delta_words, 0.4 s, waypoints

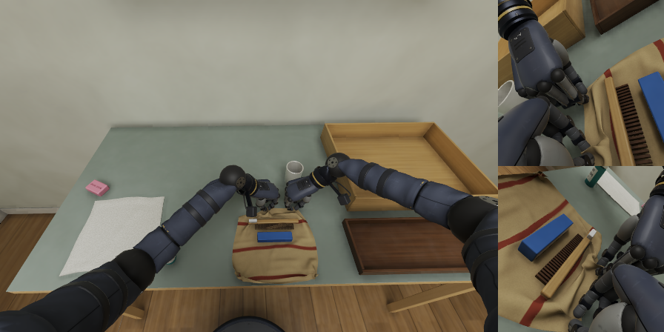R 158 662 385, -2 100 0, -99 -2 -15, 0, tips 16 39 121, 17 56 122, 7 43 68, -10 40 61, -21 40 55. L 63 654 382, 2 100 1, -95 2 -33, 0, tips 16 -39 123, 18 -54 124, 7 -45 63, -10 -43 56, -22 -42 51. Base. Head 0 49. Camera 674, 0 75 66, 100 0 0

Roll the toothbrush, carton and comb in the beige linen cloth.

R left 1 down 1 tipaway 0 open 8t499492502i499508503m500500502r500499503l500499504 L right 0 open 1t501485494i502514494m500500500r500501500l500500500 B500500500
